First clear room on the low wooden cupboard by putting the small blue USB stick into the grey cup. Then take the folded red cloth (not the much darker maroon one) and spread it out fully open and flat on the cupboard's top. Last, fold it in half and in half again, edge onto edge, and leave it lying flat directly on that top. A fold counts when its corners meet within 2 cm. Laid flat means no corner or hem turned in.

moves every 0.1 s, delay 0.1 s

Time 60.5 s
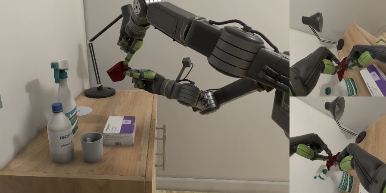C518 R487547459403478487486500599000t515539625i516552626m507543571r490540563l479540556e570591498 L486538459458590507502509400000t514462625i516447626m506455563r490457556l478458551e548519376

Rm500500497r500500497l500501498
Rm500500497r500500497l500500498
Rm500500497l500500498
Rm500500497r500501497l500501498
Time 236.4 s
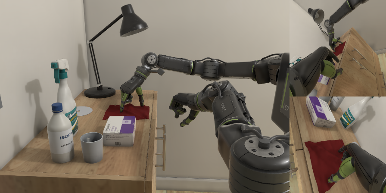C518 R486596503495600504421499439068t515488623i516599625m507543575r490540566l479539559e579561528 L531584441468589531537542417012t515472624i515434625m506457574r490459566l479461560e546557329

R490503491i500504499
R494506495
R499506498
R501504499
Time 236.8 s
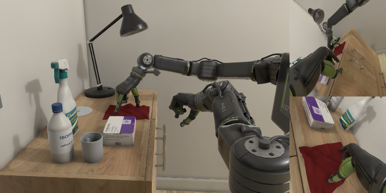C518 R482596499496600504421499439071t515488623i515604624m507543575r490540566l479539559e575561524 L531584441467589531537542417012t515472624i515434625m506457574r490459566l479461560e546557329

R501503499
hold
hold
hold
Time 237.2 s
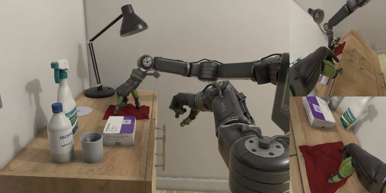C518 R482598499496600504421499439071t515488623i515605624m507543575r490540566l479539559e575562524 L531584441467589531537542417012t515472624i515434625m506457574r490459566l479461560e546557329

Rt501500500
R501500500
hold
R501500499
R501501499
hold
R501501500500501500500t501501500
R503501501500503500500t502502500
R505501503500505500500t502504501
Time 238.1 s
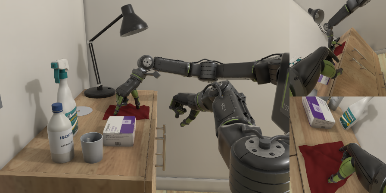C518 R482598500496600504420499440071t515488622i515606624m507543575r490540566l479539559e575562524 L531584441467589531537542417012t515472624i515434625m506457574r490459566l479461560e546557329

R507501505500507500500t503504501
R508501505500508500500t502503501i499500500
R508502505500509500500
R508502505500509500500
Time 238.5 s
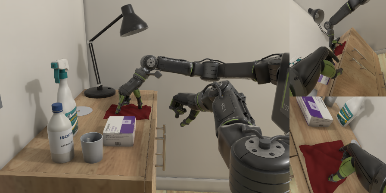C518 R485598502496600505414499449067t515492623i515606624m507543575r490540566l479539559e578562527 L531584441467589531537542417012t515472624i515434625m506457574r490459566l479461560e546557329

R509502505500509500500i501500500
R510502505499509500500i501500500
R510501505499509501500t502499500
R510501504500509501500
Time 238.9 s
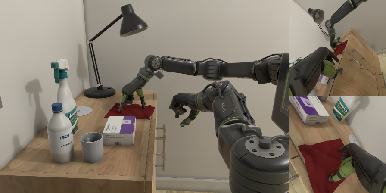C518 R488598504497600505408499461066t515493623i515606624m507543575r490540566l479539559e582562530 L531584441467589531537542417012t515472624i515434625m506457574r490459566l479461560e546557329

R510501504500509500500
R509501503500509500500
R508501502500508501500
R507501501500506501500
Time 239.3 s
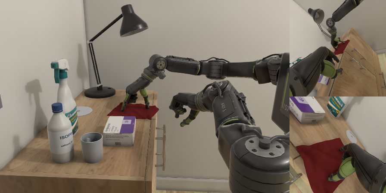C518 R492598506498600505404499473067t516492623i516606624m507543575r490540566l479539559e587562533 L531584441467589531537542417012t515472624i515434625m506457574r490459566l479461560e546557329

R504501501500503500500t501500500
R502502500
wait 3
Rt500500499
Rt499500500
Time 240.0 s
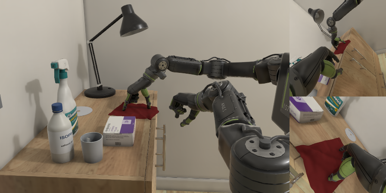C518 R493598507498600505403499477067t516492623i516606624m507543575r490540566l479539559e588562534 L531584441467589531537542417012t515472624i515434625m506457574r490459566l479461560e546557329

R501501499
hold
Rt500501500
hold
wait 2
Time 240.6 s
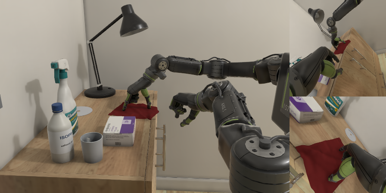C518 R493598506498600505403499477067t516492623i515605624m507543575r490540566l479539559e588562534 L531584441467589531537542417012t515472624i515434625m506457574r490459566l479461560e546557329

hold
hold
hold
hold
hold
hold
Ri500499500
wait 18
Rt499501500
hold
hold
Ri500501500
hold
hold
Ri500499500
Rt500501500
hold
hold
Ri500498500
Ri500497501
Ri500496501
Ri500495502
Ri500494502
Ri500493502
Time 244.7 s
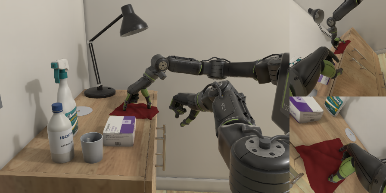C518 R493598506498600505403499477066t516492623i515603624m507543575r490540566l479539559e588562534 L531584441467589531537542417012t515472624i515434625m506457574r490459566l479461560e546557329

Ri500493502
Ri500493501
Ri500494501
hold
Ri501496501
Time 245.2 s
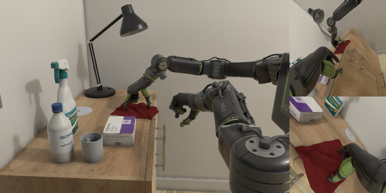C518 R493598506497600505403498477063t516492623i515596626m507543575r490540566l479539559e588562534 L531584441467589531537542417012t515472624i515434625m506457574r490459566l479461560e546557329

Rt501500500
Ri501495501
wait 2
Ri501495502
Rt501500501
Ri501495501
Rt499498501i501497500
Rt499496500i501498500
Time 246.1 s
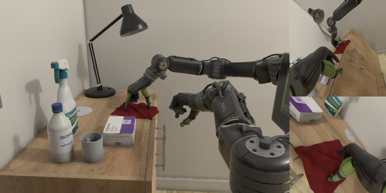C518 R493598506496600505403498477062t517492623i515595627m507543575r490540566l479539559e589562534 L531584441467589531537542417012t515472624i515434625m506457574r490459566l479461560e546557329

Rt498496499i501500500
Rt499497499
R501502499t499498499
R499502498500498499500
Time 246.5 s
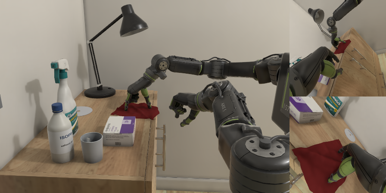C518 R493598507497600505403498477067t515487623i516595626m506543575r490540566l479539559e588562534 L531584441467589531537542417012t515472624i515434625m506457574r490459566l479461560e546557329

R497502497500496499500t500501500
R495501496500495499500i500501500
R494501496500494499500
R494501496501493499500
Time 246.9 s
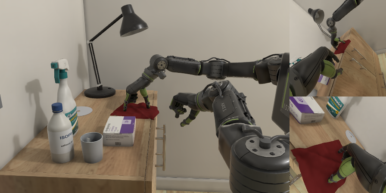C518 R491598506496600504404498471067t515488623i516595626m507543575r490540566l479539559e587562533 L531584441467589531537542417012t515472624i515434625m506457574r490459566l479461560e546557329

R494501495501493499500i500501500
R495501495500493499500
R495500495500494499500i501501499
R494501494501494500500i501502499
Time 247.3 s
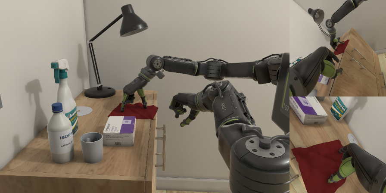C518 R488598504496600504408498462067t515488623i515596626m507543575r490540566l479539559e584562531 L531584441467589531537542417012t515472624i515434625m506457574r490459566l479461560e546557329

R494501494501493500500
R495500495500493499500
R495500495500493499500i500500501
R495500494500494500500i500499501
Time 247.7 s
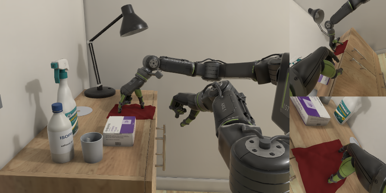C518 R485598502496600504412499453069t515487622i515598625m507543575r490540566l479539559e580563528 L531584441467589531537542417012t515472624i515434625m506457574r490459566l479461560e546557329

R495500494500494500500i501498501
R496501495500495500500i501498500
R497501496501496500500i501500500
hold
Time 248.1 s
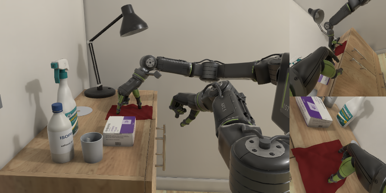C518 R483598501495600504416498446068t515487622i515596626m507543575r490540566l479539559e578563526 L531584441467589531537542417012t515472624i515434625m506457574r490459566l479461560e546557329

hold
Ri501501500
hold
R501501498500500499500i500501499
Ri500501499
Ri500502499
Rt501501500i501501500
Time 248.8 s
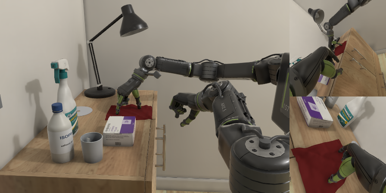C518 R483598500495600504416498445068t515487622i515598625m507543575r490540566l479539559e577563525 L531584441467589531537542417012t515472624i515434625m506457574r490459566l479461560e546557329

Ri501500501
Rt501502500i500498501
Rt501502501i500497501
Rt500500501
R502494500
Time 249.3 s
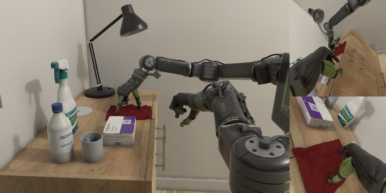C518 R483598500495600504416498445067t515489623i515598626m507543575r490540566l479539559e577563525 L531584441467589531537542417012t515472624i515434625m506457574r490459566l479461560e546557329

R503485501
R508482504499496501500i500503500
R515487508499491502500t500502500
R520494512499489501500t500511501i500491499
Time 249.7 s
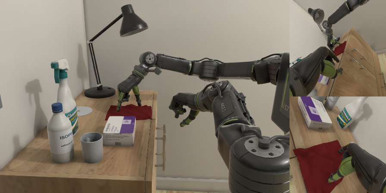C518 R484594501495600503418498443067t515488623i516597626m507543575r490540566l479539559e578561526 L531584441468589531537542417012t515472624i515434625m506457574r490459566l479461560e546557329

R521497513498488501500t500515501
R521498512497488501500t499505501i499499500
R519498511498489501500t500513501i500492501m500500498r500500499l500500499
R513499507499493501500t500503500i499500500m499500500r499500500l500500501
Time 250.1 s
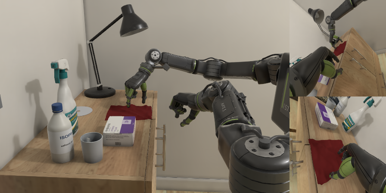C518 R493592507492600500429494430051t515501625i515591626m507543575r490540566l479539559e584562531 L531584441467589531537542417012t515472624i515434625m506457574r490459566l479461560e546557329

R506498502t500512500i500487499m500500498r500500499l500500499
Rt501519499i502480498m500500497r500500497l500500497
Rt500498499i500502499m500500499r500500499l500500499
Rm500500502r500500502l500500501
